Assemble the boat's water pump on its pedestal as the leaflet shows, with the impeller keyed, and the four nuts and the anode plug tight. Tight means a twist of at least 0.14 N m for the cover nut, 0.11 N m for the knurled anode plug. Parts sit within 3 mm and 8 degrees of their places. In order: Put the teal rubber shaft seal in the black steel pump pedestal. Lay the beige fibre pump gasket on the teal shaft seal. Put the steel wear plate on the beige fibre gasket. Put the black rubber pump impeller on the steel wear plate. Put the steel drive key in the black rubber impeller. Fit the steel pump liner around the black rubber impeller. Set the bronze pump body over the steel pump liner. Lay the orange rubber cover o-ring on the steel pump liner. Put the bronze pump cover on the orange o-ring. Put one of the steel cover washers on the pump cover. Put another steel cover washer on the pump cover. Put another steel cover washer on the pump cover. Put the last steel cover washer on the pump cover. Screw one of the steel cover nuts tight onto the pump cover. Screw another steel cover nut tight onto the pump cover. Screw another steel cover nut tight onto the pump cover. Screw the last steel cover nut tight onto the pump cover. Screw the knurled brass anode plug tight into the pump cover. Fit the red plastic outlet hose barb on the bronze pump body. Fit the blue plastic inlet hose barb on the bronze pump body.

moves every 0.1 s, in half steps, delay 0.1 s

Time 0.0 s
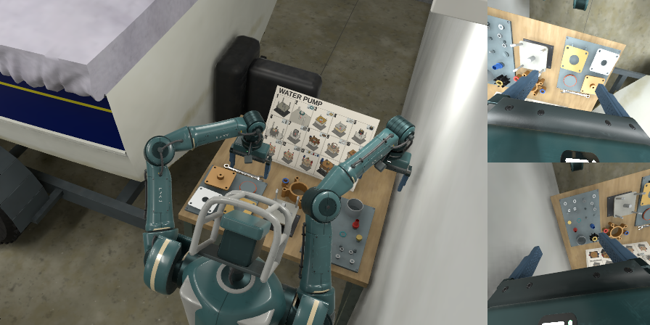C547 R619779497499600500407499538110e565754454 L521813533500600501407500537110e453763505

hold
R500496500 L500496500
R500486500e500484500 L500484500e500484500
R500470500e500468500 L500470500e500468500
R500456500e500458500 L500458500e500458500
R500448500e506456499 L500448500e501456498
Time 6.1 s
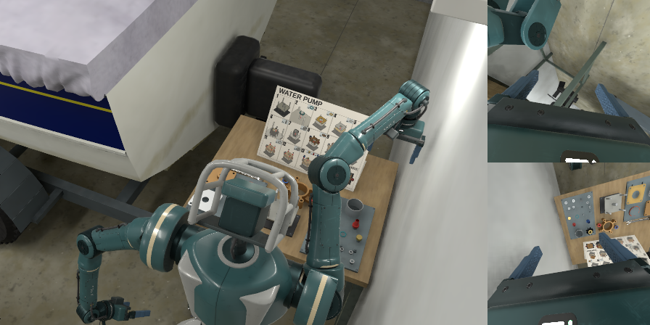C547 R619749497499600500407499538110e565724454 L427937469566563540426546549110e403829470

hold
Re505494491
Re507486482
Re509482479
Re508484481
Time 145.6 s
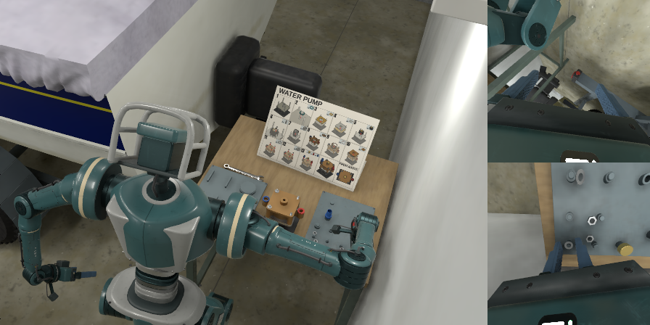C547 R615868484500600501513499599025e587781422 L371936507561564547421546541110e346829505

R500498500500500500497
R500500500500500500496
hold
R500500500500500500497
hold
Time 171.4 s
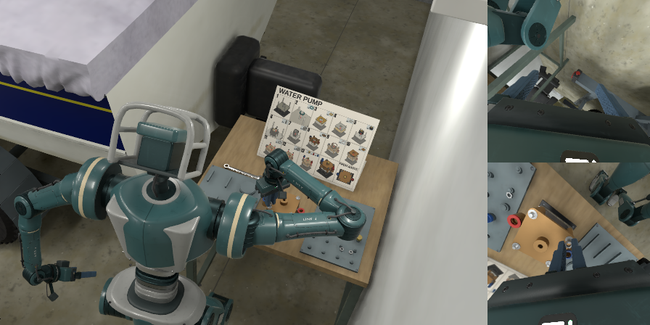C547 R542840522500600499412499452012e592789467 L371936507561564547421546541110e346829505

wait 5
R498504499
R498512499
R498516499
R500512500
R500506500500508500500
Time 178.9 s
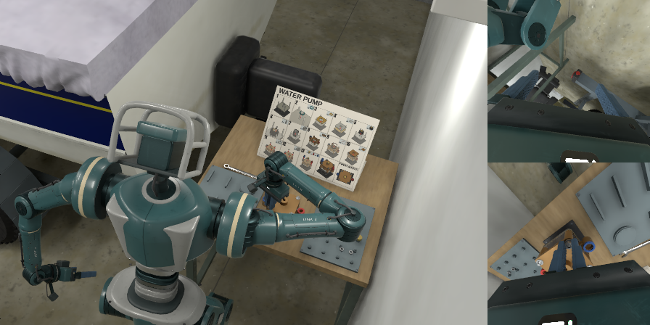C547 R542842522499600501448499585012e592791466 L371937507561564547421546541110e346829505

R500500500500622500500
R500500500500622500500
R501500498500622500500
R500500497500622500500e500498500
R500500497498622499500
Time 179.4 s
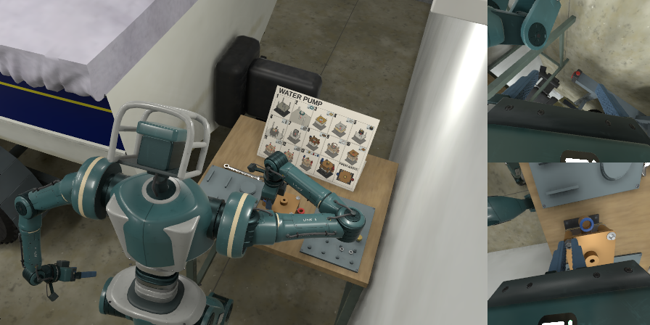C547 R542842523500600502554499584012e592791466 L371937507561564547421546540110e346829505

R500502497498622499500
R500502497500622500500
R500502497499622502500
R500502497499622502500e499496502
R498502496499622502500
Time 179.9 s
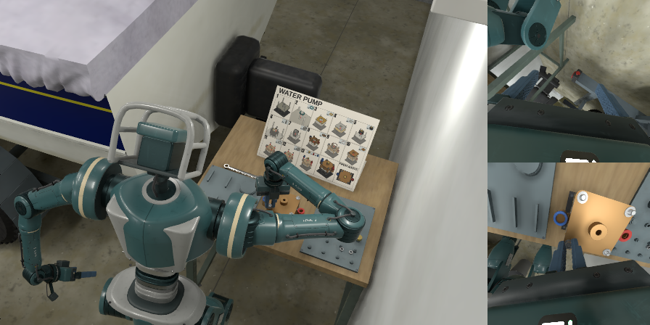C547 R543842523501600501599499487012e592791466 L371936507561564547421546541110e346829505

R497500497500620500500
R497502497499622502500
R497502497499622502500
R497502497499622502500
R497502497500620500500
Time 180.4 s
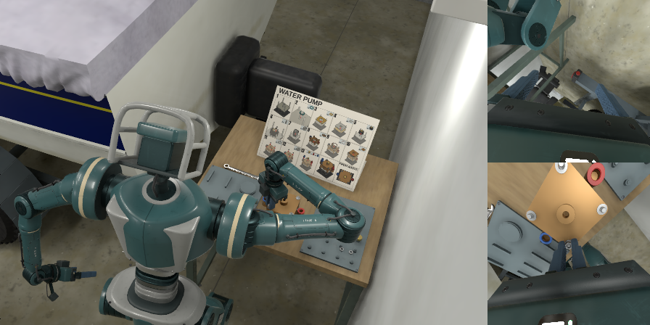C547 R543842522501600499532499405012e592792466 L371936507561564547421546541110e346829505

R497502497500622500500e501500498
R496502499499622502500
R496502499500594503514
R497502500502548501511
R497502500
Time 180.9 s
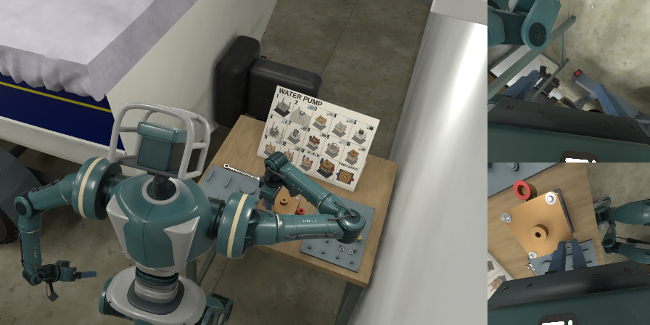C547 R543842522500600499447500415022e592792466 L371937507561564547421546541110e346829505

hold
R500500500499472502500
R500500500500424500500
R500500500500390500500e500496500
R500500500500380500500
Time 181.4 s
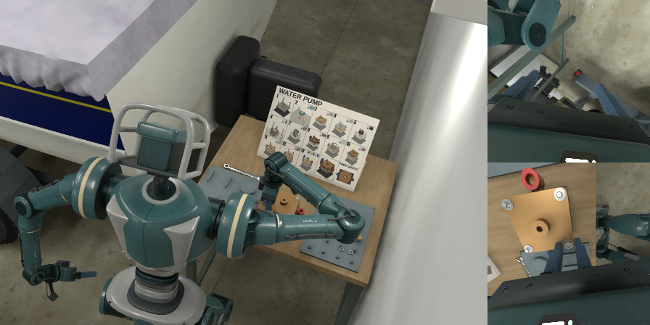C547 R542843522500600499491499400023e592792466 L371936507561564547421546541110e346829505

R502500501500378500500
R502500501500378500500
R502498501500378500500e500492503
R501498498500378500500
R501498498500378500500
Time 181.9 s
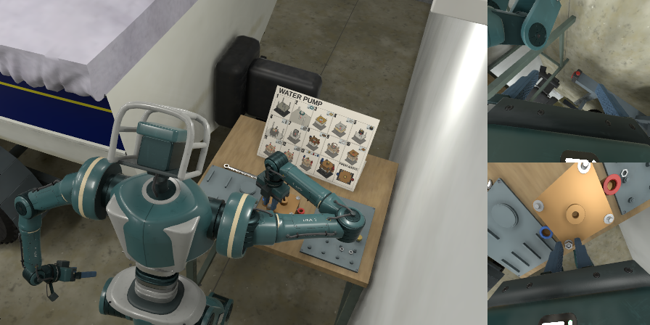C547 R543842522501600500585499448023e592791466 L371937507561564547421546540110e346829505

R500500500500378500500
R500500500500378500500
R500500500500378500500
R498500499500378500500
R500500500500378500500e503494497
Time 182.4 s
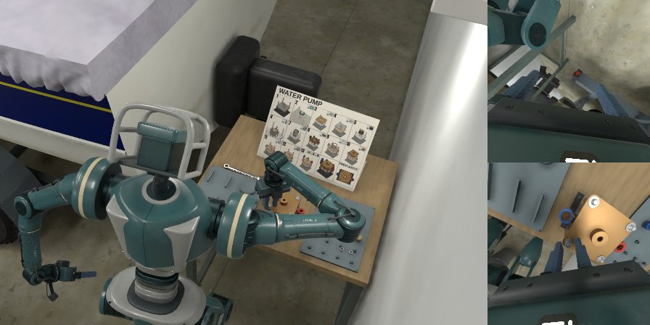C547 R543842522501600501584499555023e592791466 L371936507561564547421546541110e346829505

R500500500500378500500
R500500500500380500500
R498502499499380502500
R499500502499378502500
R499500502500378500500e500492503
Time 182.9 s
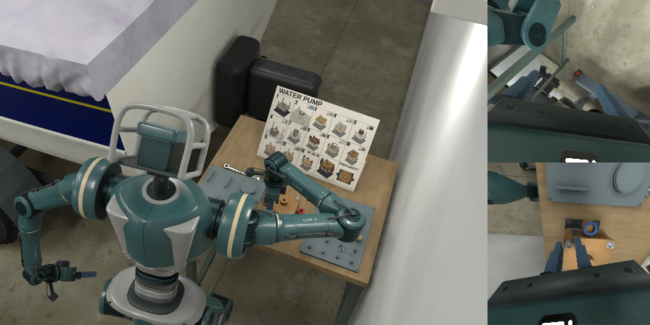C547 R542842522499600500488499599023e592791466 L371936507561564547421546541110e346829505

R500500500500378500500
R501498498500378500500
R500498500500378500500
R500500500500378500500
R502502501500378500500
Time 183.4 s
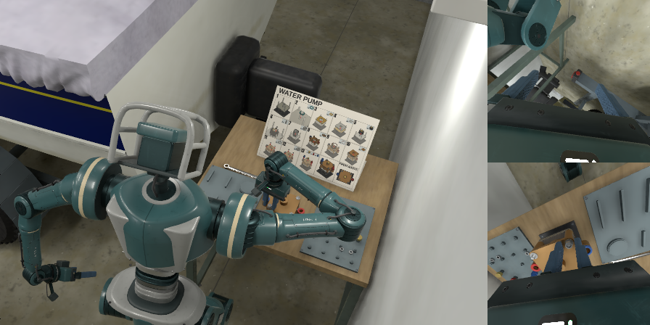C547 R542842522499600500405499532023e592790466 L371936507561564547421546541110e346829505

R502502501500404500500
R500500500500452500500
hold
hold
hold
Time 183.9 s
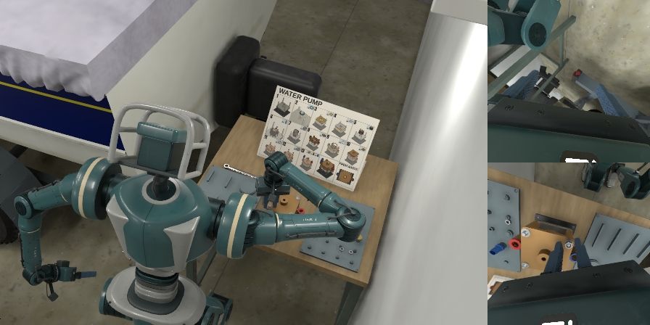C547 R542842522499600500401499489023e592790466 L371936507561564547421546541110e346829505

R500500500500550500485
R500500500500600500500e501498498
R500500500500620500500
R500500500500622500500
R500500500500622500500
